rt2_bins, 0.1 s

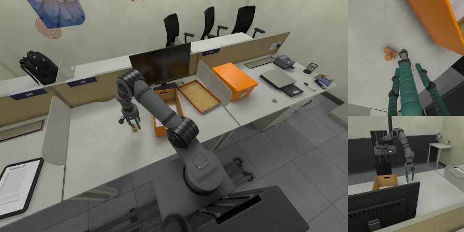R 576 228 121, 1 0 -100, -19 -98 0, 62. Base. Camera 8 142 929, 54 -21 -81, -37 -93 0

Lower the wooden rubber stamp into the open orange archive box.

0 136 133 125 128 128 128 132 128 128 128
